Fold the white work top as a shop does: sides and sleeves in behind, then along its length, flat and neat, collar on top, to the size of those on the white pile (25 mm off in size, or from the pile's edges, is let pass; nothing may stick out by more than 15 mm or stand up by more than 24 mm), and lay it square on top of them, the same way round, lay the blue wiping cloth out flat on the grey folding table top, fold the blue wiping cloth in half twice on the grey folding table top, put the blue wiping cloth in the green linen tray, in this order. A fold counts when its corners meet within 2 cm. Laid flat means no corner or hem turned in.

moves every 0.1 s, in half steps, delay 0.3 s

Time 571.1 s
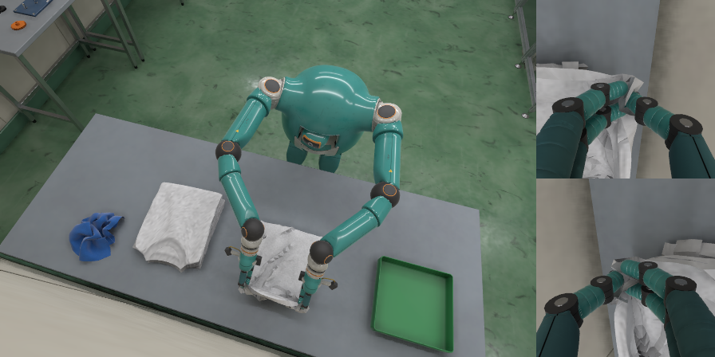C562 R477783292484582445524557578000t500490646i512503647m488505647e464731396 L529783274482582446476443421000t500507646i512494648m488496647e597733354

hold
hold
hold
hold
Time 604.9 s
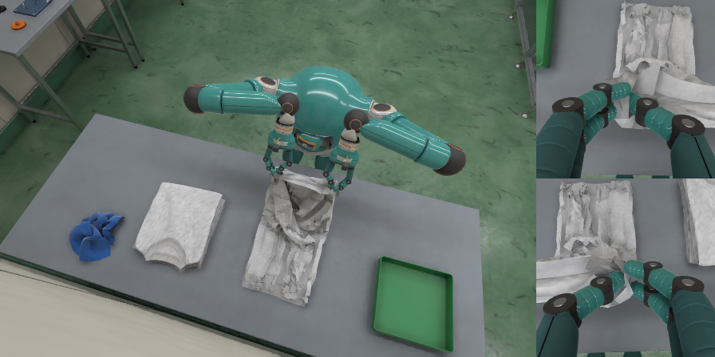C562 R505731377486587452404500529000t500491644i512506645m488507646e442690421 L555730361486587452404500529000t500507644i512497645m488493647e633694364

R483498449500500500500t500509497i500494498m500493497e501506494 L484500448
R483502449t500507498i500495499m500495498 L484502448501500502500
R481506450502500499500t500508497i500495498m500494498 L485506450503500501500e491506494
R479510451t500507497 L485508450
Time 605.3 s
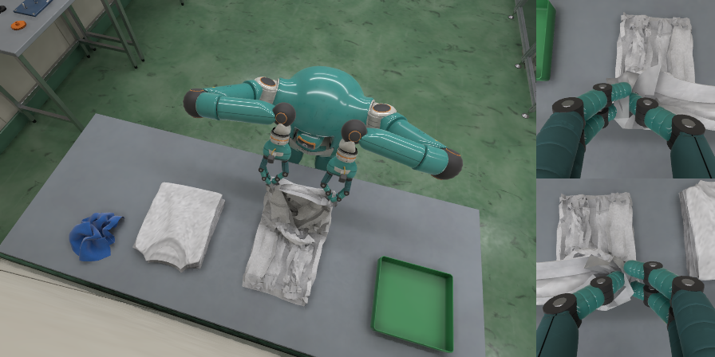C562 R501730366486587452404500529000t500491644i512506645m488507646e441693419 L552730350486587453404500529000t500507644i512497645m488493647e631697363

R481512450502500499500t500508496i500493497m500493497 L484512451502500499500
R482516452t500510495i500492496m500492496 L484518451503500498500
R483518453502500499500t500509496i500493497m500493497 L486518451
R484524455504500499500t500510496i500492497m500492497 L488522453503500501500
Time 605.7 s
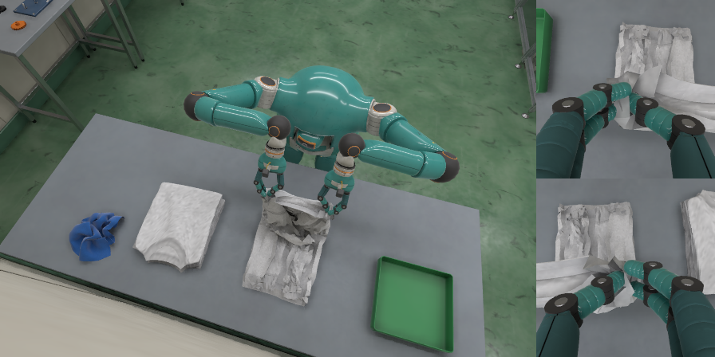C562 R497731355486588454404500529000t500492645i512507646m488507646e441695418 L548731339486588454404500529000t500507644i512498645m488493647e629699361

R485528457504500499500t500508497i500494498m500494498 L487526456504500499500
R484530458t500507497 L487528456
R484530458503500498500t500508496m500493497 L486532458503500498500
R485534460t500511495i500492496m500492496 L488534460
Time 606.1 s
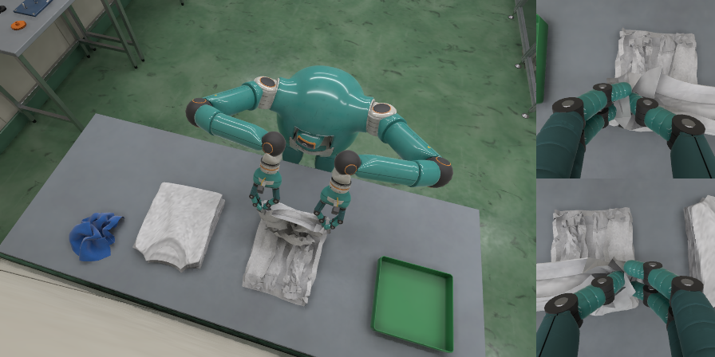C562 R494736345487589457404500529000t500492645i512506646m488507646e442699414 L545736329487589457404500529000t500506644i512498645m488493647e626702359

R486536461504500499500t500509496i500493497m500493497 L488536460504500499500
R485538464504500499500t500510495i500492496m500492496 L487538463
R485538464503500498500t500509496i500493497m500493497 L488538465504500499500
R485540467503500498500t500510495i500492496m500492496 L488540465
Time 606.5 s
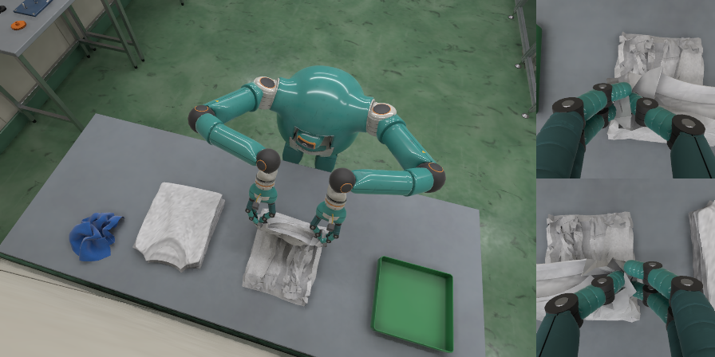C562 R491743336488590459404500529000t500492645i512506646m488506646e444703410 L543743320488591459404500529000t500506644i512498645m488493647e622707356

R486540468t500512494i500491496m500490496 L487540466503500498500
R489540469503500501500t500511495i500492496m500492496 L489540469503500498500
R490532475504498499500t500512494i500491496m500491495 L490532475
R492522481t500510495i500492496m500492496 L494524480503500501500
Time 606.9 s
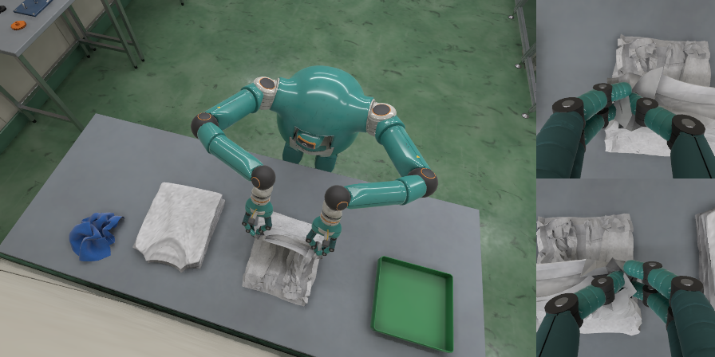C562 R488752329489592462404500529000t500492645i512506646m488506646e446708407 L540751312488592462404500529000t500506644i512498645m488493647e618711354

R496512491t500512494i500491496m500491496 L498512489
Rt500507497i500494498m500494498 L501504497500500500500
hold
hold
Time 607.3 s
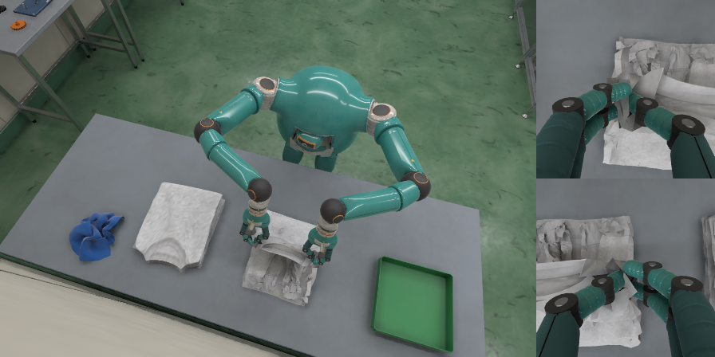C562 R486758324489593464404500529000t500492644i512506646m488506646e447712404 L538758307489593465404500529000t500506644i512498645m488493647e614715353

hold
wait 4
R497506495 L498506494
R495516489502500499500 L497516488
R495528482 L495528482502500499500
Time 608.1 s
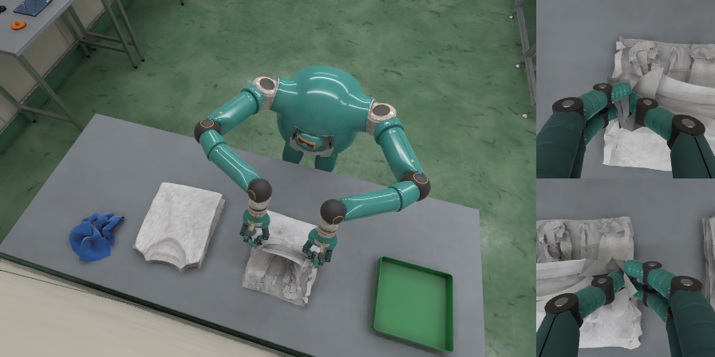C562 R486758324489593464404500529000t500492645i512506646m488506646e447712404 L538758307489593465404500529000t500506644i512498645m488493647e614715353

R492534477502502499500 L492534477503500498500
R490536475503500501500 L492536474
R490536475504500499500 L492536474503500501500
R490536475 L493536476503500501500
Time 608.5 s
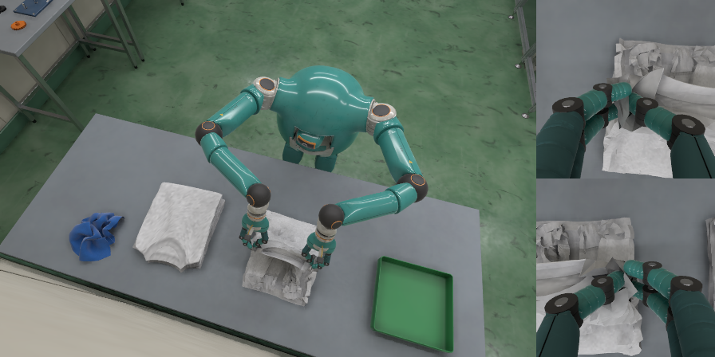C562 R485762321490593465404500529000t500492645i512506646m488506646e448714403 L537762304489593465404500529000t500506644i512498645m488493647e612717353

R490536475502500499500 L493536476
R490536475502500499500 L492536474502500499500
R490536475502500499500 L492534474503500498500
R490538475503500501500 L492536474
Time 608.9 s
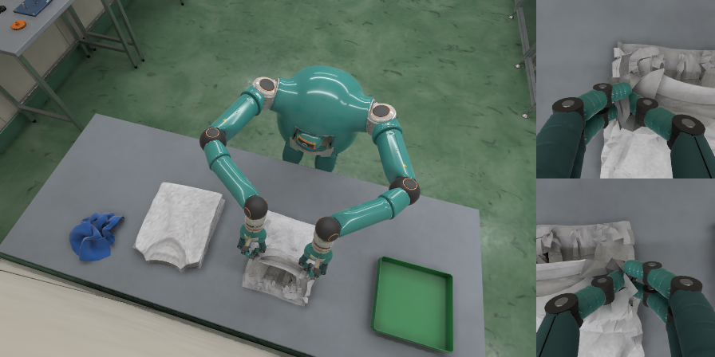C562 R483770315490594467404500529000t500492645i512506646m488506646e451719400 L535770299490594468404500529000t500506644i512498645m488493647e608721352

R490536475 L492538474
R492536474 L493538476500500500500
R490536475502500499500t500509496m500493497 L493536476502500499500
R490536475t500508497m500494498 L493536476
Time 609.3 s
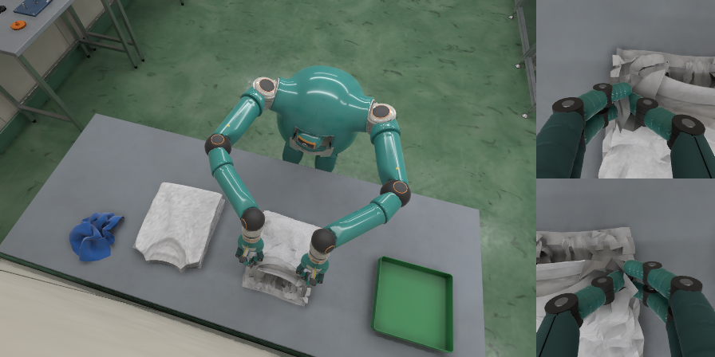C562 R481778310491595469404500529000t500492645i512506646m488506646e455723396 L534778293491595470404500529000t500506644i512498645m488493647e602725351

R493536476 L493538476
R493538478t500509496i500493497m500493497 L496538476500500500500
R493536478t500508496i500494497m500494497 L494536477
R493530483 L495528482
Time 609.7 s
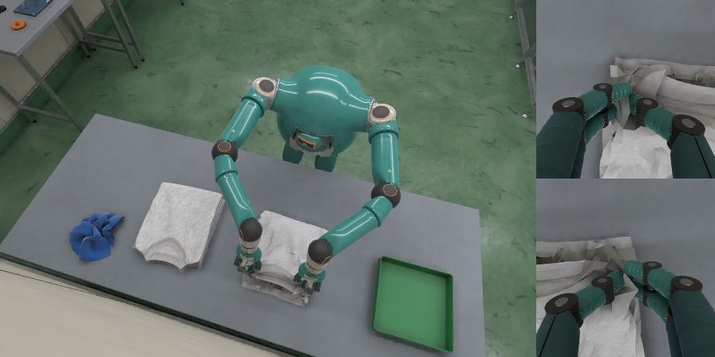C562 R479786304491595470404500529000t500492645i512506646m488506647e461728393 L532786288491595471404500529000t500506644i512498645m488493647e596730352

R495522489 L497522488
R497512495t500508497
L499504498
hold
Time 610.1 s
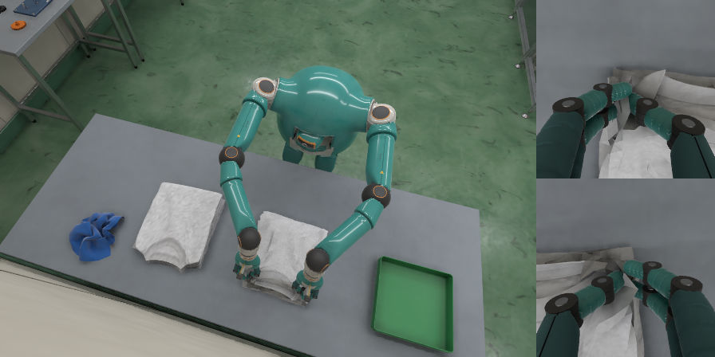C562 R478793300491595470404500529000t500492645i512506646m488506646e467733391 L531793283491595471404500529000t500506644i512498645m488493647e590734353

hold
hold
hold
hold
hold
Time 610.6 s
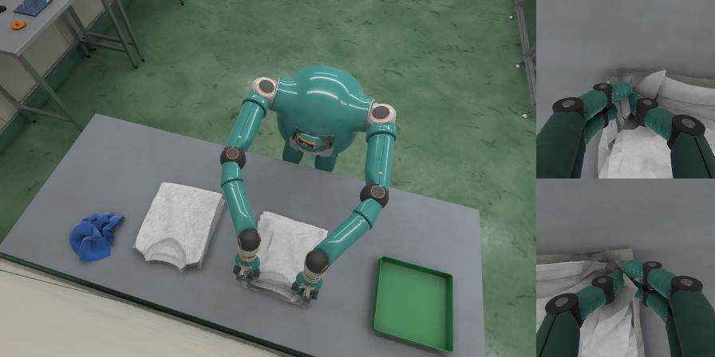C562 R478794300491595470404500529000t500492645i512506646m488506646e468734390 L531794283491595471404500529000t500506644i512498645m488493647e588735353

hold
R497502492 L499502496
R495502486498500501500 L498504494498500501500
R495504486 L497504492497500502500
R495504486497500502500 L501504490
R497504488496500501500 L499504491497500499500
R495504489496500501500 L497504492496500501500
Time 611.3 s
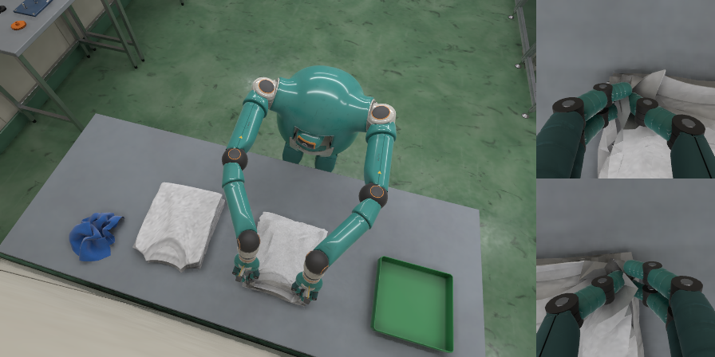C562 R477794299491595470404500529000t500492645i512506646m488506646e470734390 L530794282491595470404500529000t500506644i512498645m488493647e588735353

Rt500509496i500493497m500493497 L498502494
Rt500508496m500494497
R499500498
hold
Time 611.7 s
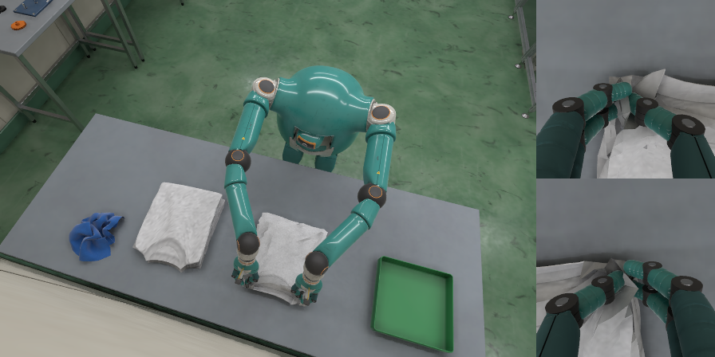C562 R477795296491594467404501529000t500492645i512506646m488506646e472735389 L530795280490594468404500529000t500506644i512498645m488493647e587736354

Ri500494498
Rt500508497
hold
hold
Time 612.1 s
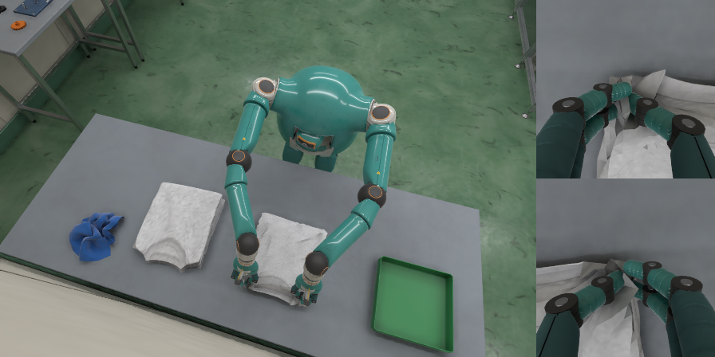C562 R476795296490594467404501529000t500492645i512506646m488506646e473735389 L530795280490594467404500529000t500506644i512498645m488493647e587736354

R496500501 L504500499t500485492i500509495m500514493
R492500503t500504498i500498498m500498498 L508500497t500492496i500503498m500508496
R491502504t500494500i500507500m500508500 L509502496t500506500i500490501m500495499
R489502502t500496500i500505500m500505500 L509502496t500506501i500491501
R489500502t500488501i500513501m500513501 L509502496t500515502i500483502m500487500
R494500502t500489501i500512501m500512501 L506500498t500515501i500486501m500486500
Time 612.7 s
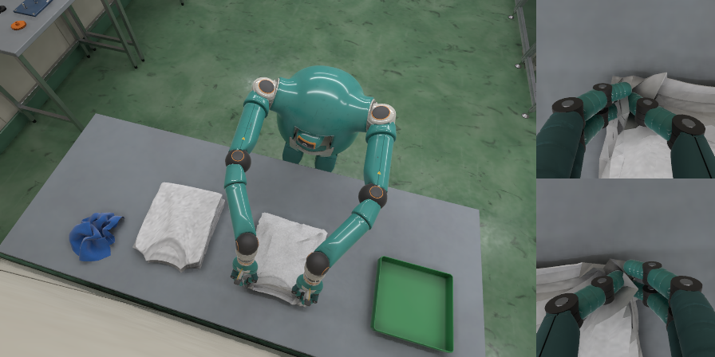C562 R476795296490594467404501529000t500491645i512507646m488507646e472735389 L531795280490594467404500529000t500507644i512497645m488493647e588736354

R497500502t500491500i500509500 L504500499t500510500m500490500
Lt500503500
hold
hold
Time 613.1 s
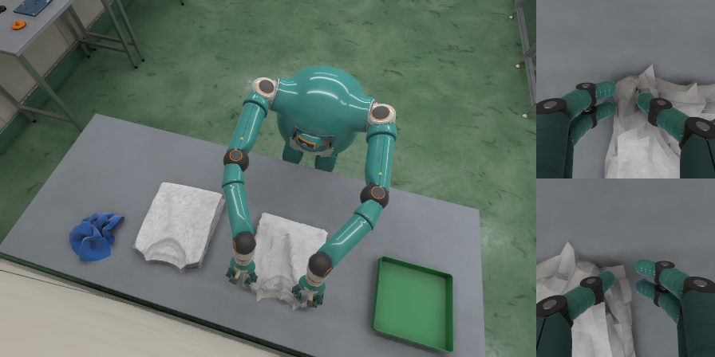C562 R474796296490594467404500529023t500479646i512519647m488519647e470735389 L533795279490594467404500529024t500522646i512481646m488480646e589736353

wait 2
R497482502 L501480502
R493462507 L505460504
R486444512 L513442513501496502500
R482444517 L522438526501492502500
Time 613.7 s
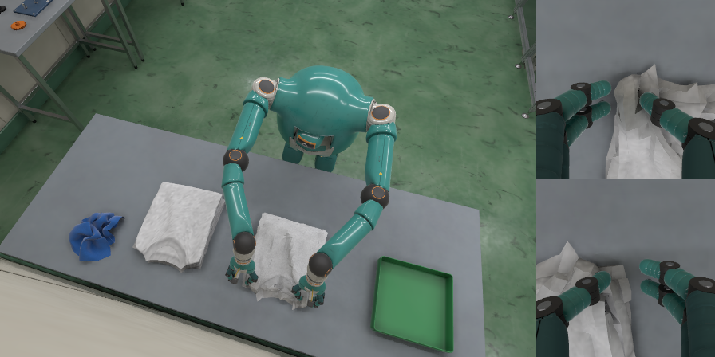C562 R474795296490594467404500529028t500477645i512522647m488522647e470735390 L533795279490594468404500529028t500523646i512478646m488478646e589736353

R481452515 L530444540505482504500
R482466517 L535456549507474507500
R481478515 L539466558508468509500
R481484515 L542470566510466508500
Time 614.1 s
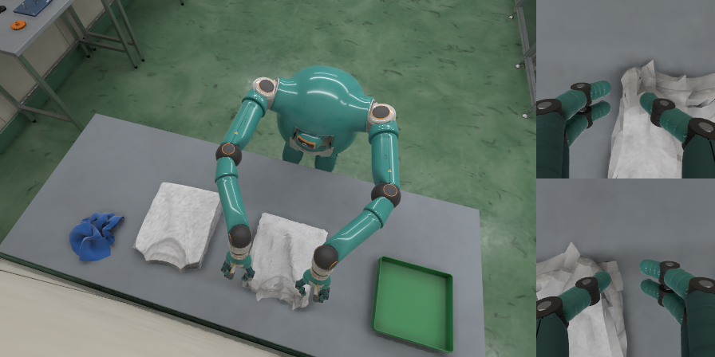C562 R470784299490594467404500529028t500477645i512522647m488522647e464730392 L536783283491594467403499525028t500523646i512478646m488478646e596730352

R483486514 L541474569510466508500
R481486515 L541476569510466508500e563476508
R481488515 L543476567510466508500
R483490514t500499500i500501500m500501500 L541476569510466508500t500501500i500499500
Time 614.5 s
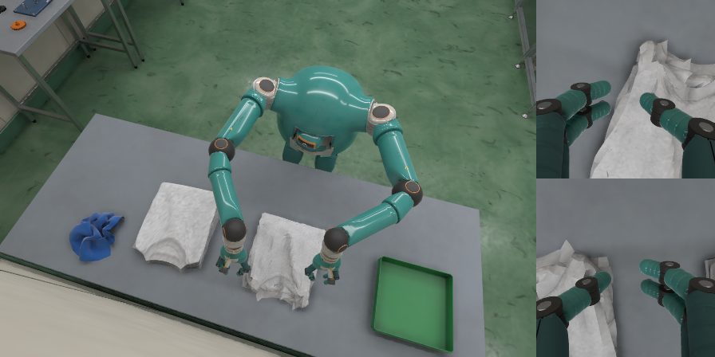C562 R466779302490594467404500529028t500477645i512522647m488522647e458726395 L545775296492595470400492501028t500523646i512478646m488478646e612725351

R482488512 L534476569510468508500
R483492514t500497500i500503500m500503500 L531484571513468505500t500503500i500497500m500497500
R483494514i500503500 L529488572514466503500t500503500
R483494514t500496500i500504500m500503500 L526492571514466500500t500504500i500496500m500496500
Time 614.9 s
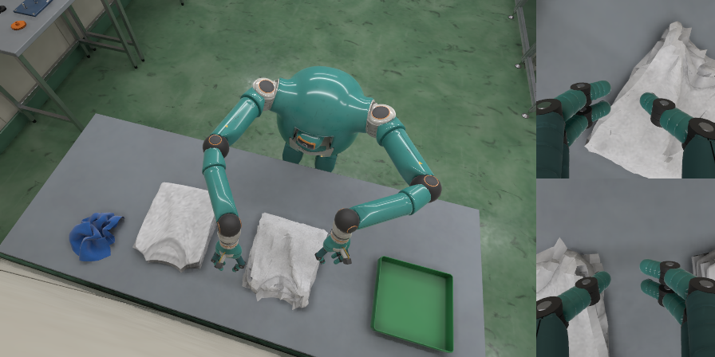C562 R463777305490594467404500529029t500476645i512522647m488523647e453725397 L554770311493596474404486476029t500523646i512477646m488477646e625721354

R484496516i500504500m500503500 L523494574516468499500t500503500
R486496514t500497500i500504500m500504500 L522494572517468500500t500504500i500496500m500496500
R485496513t500497500i500503500 L522494572516468502500
R485496513t500496500i500503500m500504500 L523496574514468500500t500504500i500496500m500496500
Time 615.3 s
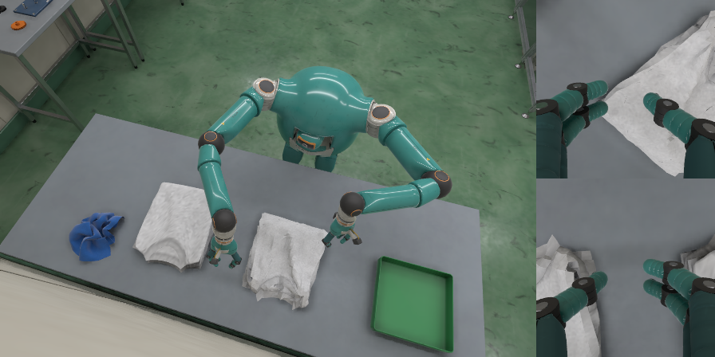C562 R459775308490594467404500529036t500473645i512526647m488526647e449724400 L560768327497598482413488452036t500527646i512474647m488474646e633718356

R486496514i500503500 L523496574516468499500t500503500m500497500e519486511
R486496514t500497500i500504500m500503500e486490514 L523494569516468499500t500504500i500496500m500496500
R486496512 L519496557513474501500
R491496508t500498500 L514498542510482501500
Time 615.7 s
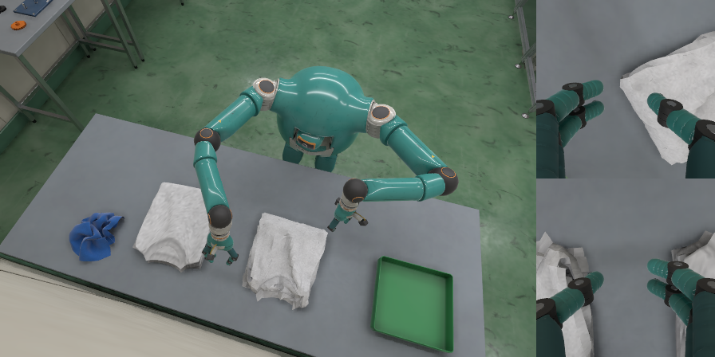C562 R456774311490594467404500529044t500469645i512530647m488530647e445723403 L565767343499600492427494432044t500531646i512470647m488470646e638717358

L507502522
hold
hold
hold
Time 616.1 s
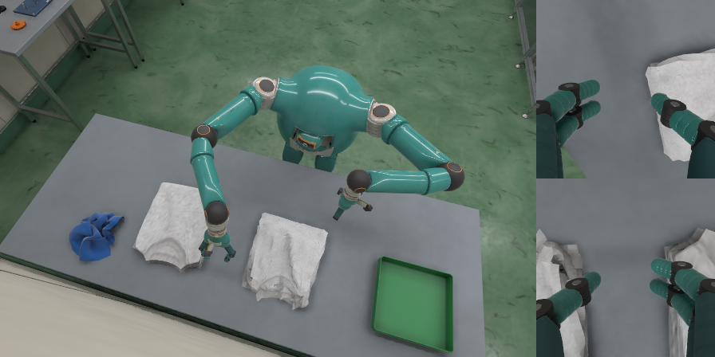C562 R453774314490594467404500529049t500466645i512533647m488532647e443722405 L568766355499600500440499420050t500534646i512467647m488467646e642714361

L500500500
hold
L493502497498498501500t500497500i500502500m500501500
L481506493492496503500t500491498i500506499m500506499
L465512487486492507500t500495500i500505500m500504500
L452516482478490510500t500500501i500500501m500500501
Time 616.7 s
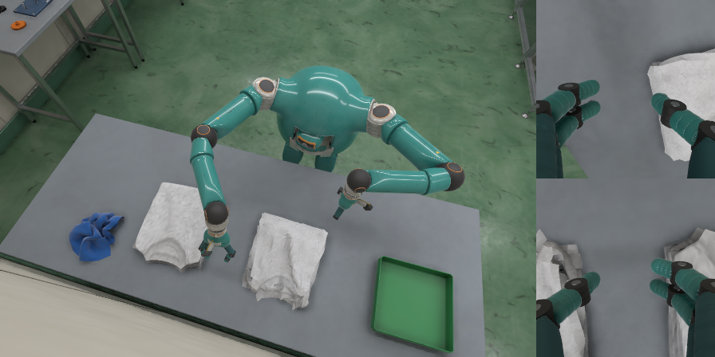C562 R453774314490594467404500529049t500466645i512533647m488532647e443722406 L568766355500600500440500420050t500534646i512467647m488467646e642714361

L445518479475488512500t500496500i500503500m500503500
L441518477473488513500t500497500i500503500m500503500
L443520476473488513500t500495500i500505500m500505500
L442520479472488512500t500495500i500505500m500504500
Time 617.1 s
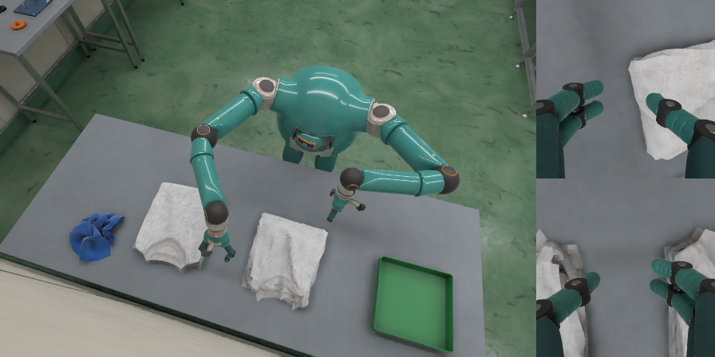C562 R453774314490594467404500529050t500466645i512533647m488532647e443722406 L560769351495599487445486417042t500529646i512470647m488470647e638715359

L442520479472488512500t500495500i500505500m500510500
L444520478471488515500t500495500i500505500m500504500
L446522476473488513500t500495500i500510500m500510500
L444524478473488513500t500495500i500505500m500504500
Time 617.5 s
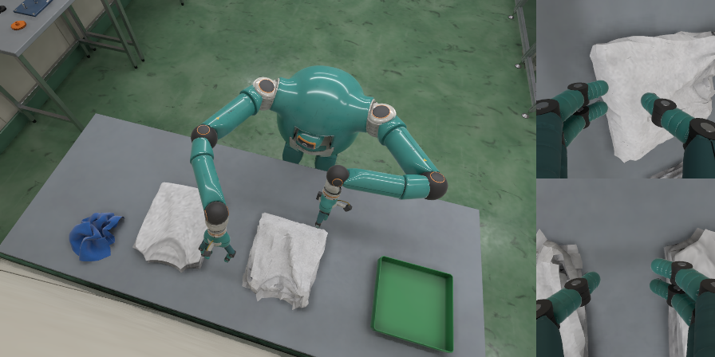C562 R453774314490594467404500529050t500466645i512533647m488532647e443722406 L547773346488594467455465418030t500523645i512476647m488475646e629718355

L445528479475488512500t500495500i500505500m500505500
L449532481477490513500t500495500i500505500m500505500
L453534484480492513500t500495500i500505500e453530495
L457536486481492515500t500496500i500505500m500505500
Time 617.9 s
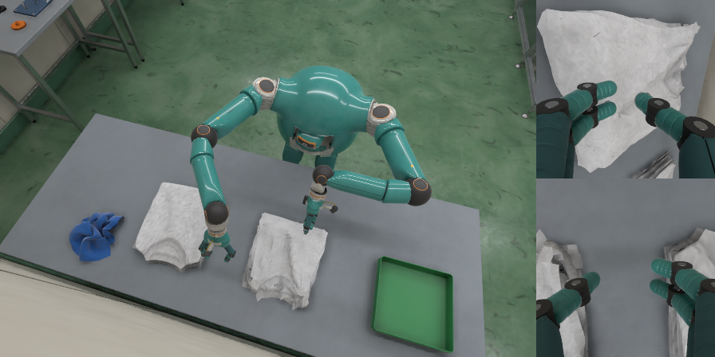C562 R453774314490594467404500529050t500466645i512533647m488532647e443722406 L535778340483584448467445423016t500517645i512483647m488484646e618723352

L463536489483494511500t500495500i500505500m500505500
L474534493490496507500t500495500i500505500m500505500
L485534496t500495500i500506500m500505500
L493532497t500498500i500503500m500503500
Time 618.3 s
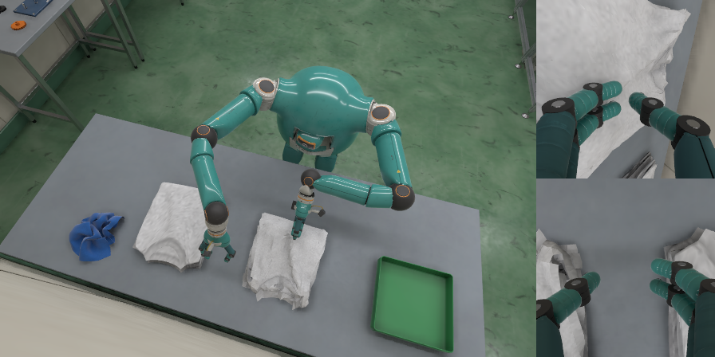C562 R453774314490594467404500529050t500466645i512533647m488532647e442722406 L525785336480573435477432430005t500511645i512489647m488489647e608730351

L496532498t500494498i500505498m500505498
L499532498t500488494i500510495m500509496
L500528500t500483490i500514493m500513493
L500522500t500484491m500513494e498508501
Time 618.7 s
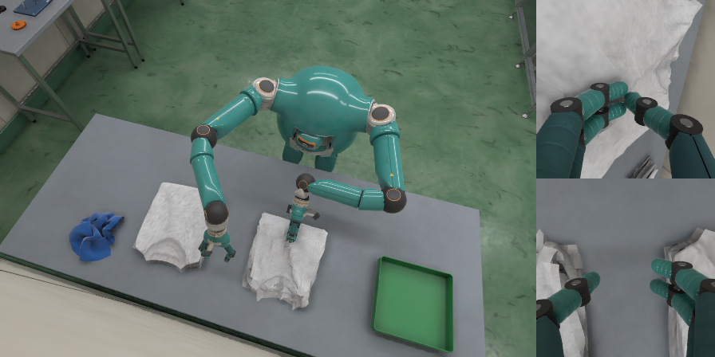C562 R453773314490594467404500529050t500466645i512533647m488532647e442722406 L522792335479571433479430432000t500506645i512494647m488494647e603736351

L500514500
Lm500511495
hold
L500502500
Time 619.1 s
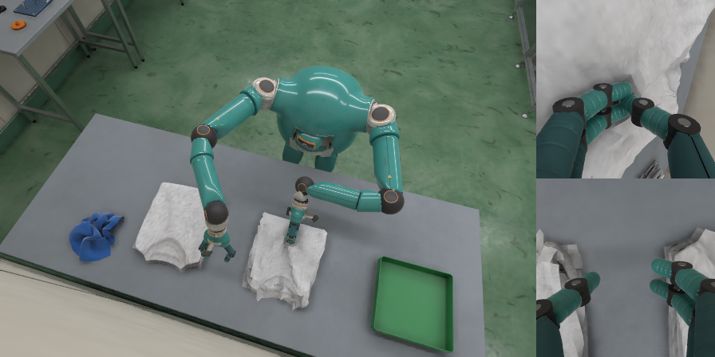C562 R453773314490594467404500529050t500466645i512533647m488532647e442722406 L521797335479571433479430432000t500502643i512498645m488498645e603739351

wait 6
L502506499
L501510497
L499514498
L500514500
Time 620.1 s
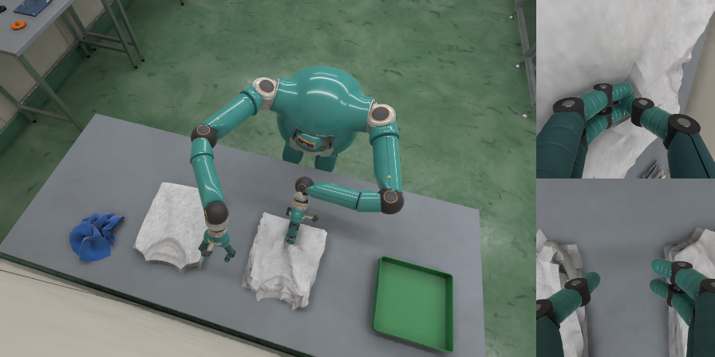C562 R453774314490594467404500529050t500466645i512533647m488532647e443722406 L521798335479571433479430432000t500502643i512498645m488498645e603740351

hold
hold
hold
L500492500
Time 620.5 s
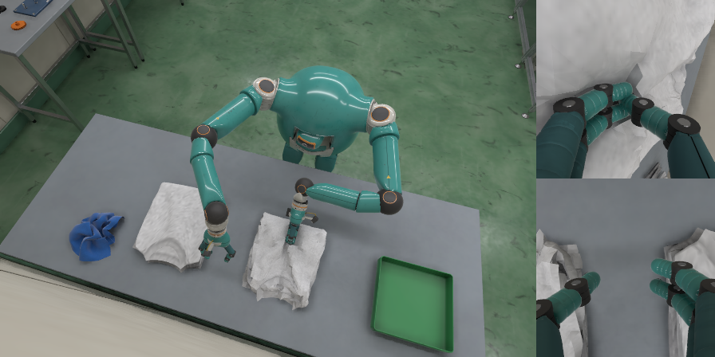C562 R453774314490594467404500529050t500466645i512533647m488532647e443722406 L521800335479571433479430432000t500502643i512498645m488498645e603741352

L497476499
L497458499498500501500
L496446501e499464498
L486448505
L472460509
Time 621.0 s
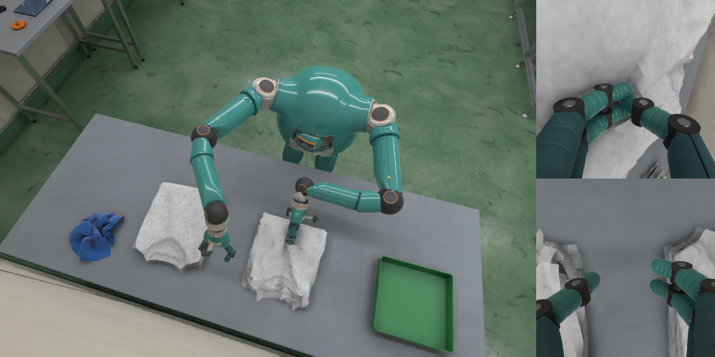C562 R453774314490594467404500529050t500466645i512533647m488532647e443722406 L521798335479571433479430432000t500502643i512498645m488498645e603740351

L454480514
L442496518
L446512517
L463520513
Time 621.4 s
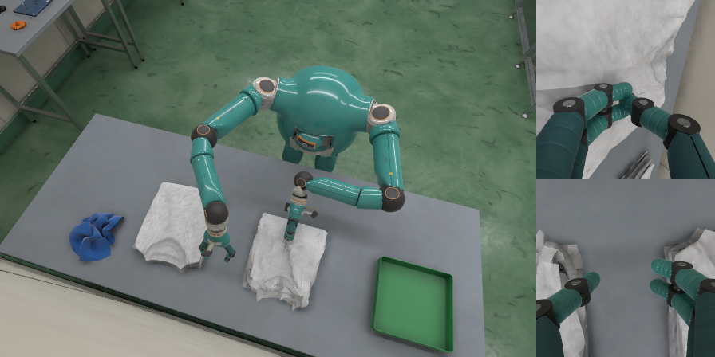C562 R453774314490594467404500529050t500466645i512533647m488532647e443722406 L518788336479571433480429432000t500502643i512498645m488498645e600734351

L482530505
L494538502
L500542500e497518502
L502540499
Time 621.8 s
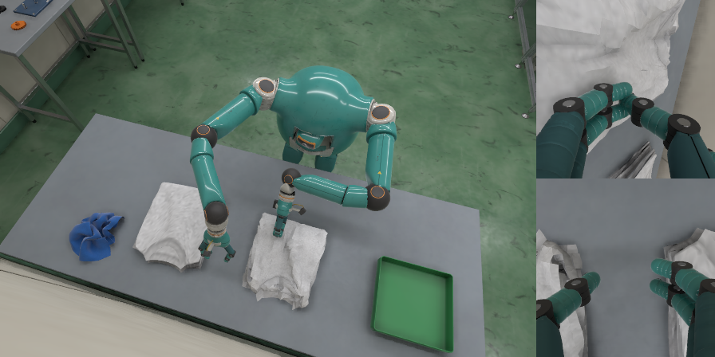C562 R453774314490594467404500529050t500466645i512533647m488532647e443722406 L508789339479571432480429432000t500502643i512498645m488498645e589736353

L502534499
L500526500
L500514500
hold
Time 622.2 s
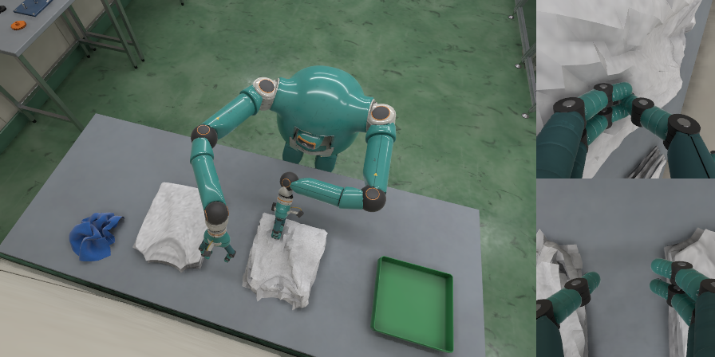C562 R453774314490594467404500529050t500466645i512533647m488532647e443722406 L507797339479571432480429432000t500502643i512498645m488498645e588740354

hold
hold
L502488503
L503470505
L505450511
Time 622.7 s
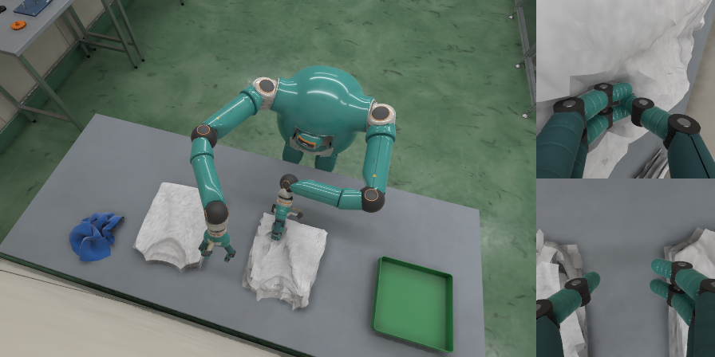C562 R453774314490594467404500529050t500466645i512533647m488532647e443722406 L507800339479571432480429432000t500502643i512498645m488499645e588742354

L508436519502500499500
L516436530508500497500
L523446538516500494500e511460495
L530458548522500493500
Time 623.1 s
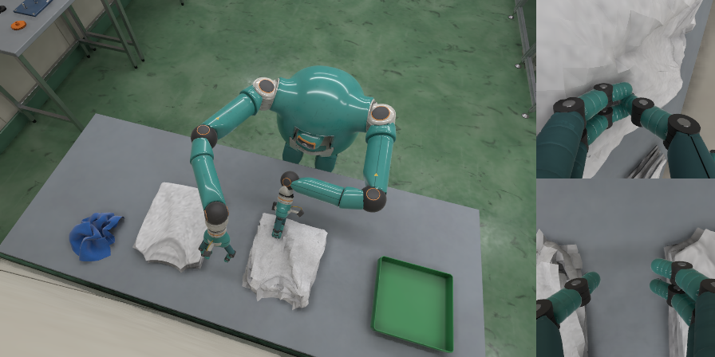C562 R453774313490594467404500529050t500466645i512533647m488532647e443722406 L508794341479571433480429432000t500502643i512498645m488498645e588739354

L534464554526500492500
R500498500 L536468560528500491500
L536472560528500491500
L529480550523500492500
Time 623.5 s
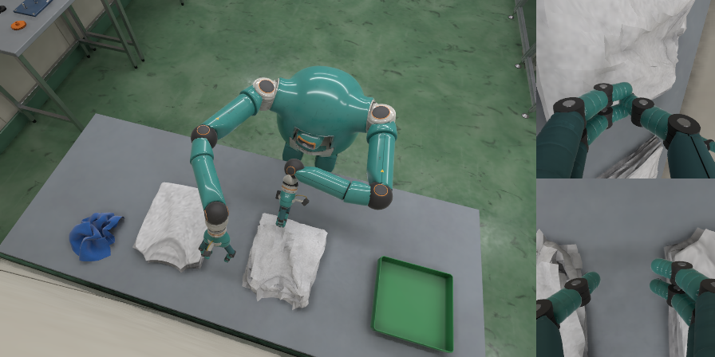C562 R453774314490594467404500529050t500466645i512533647m488532647e442722406 L512782349481578440477437425000t500502643i512498645m488498645e591731353

L521486534517500493500
L511494517
L503498505
hold
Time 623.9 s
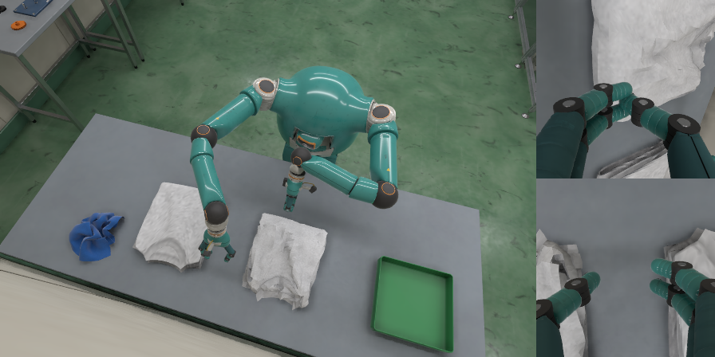C562 R453773314490594467404500529050t500466645i512533647m488532647e442722406 L520777362486589456474454415000t500502643i512498645m488498645e594728352

L500500500
R502500499t500498500i500502500m500503500 L498502501502500499500
R513506494498500497500 L490506499504500499500t500492495i500506497m500505497
R527512487497500492500t500496500i500504500m500504500 L478512500506500498500t500501500i500499500m500498500
R544522480494500487500t500496500i500504500m500504500 L464518500511500498500t500516502i500485501m500485501
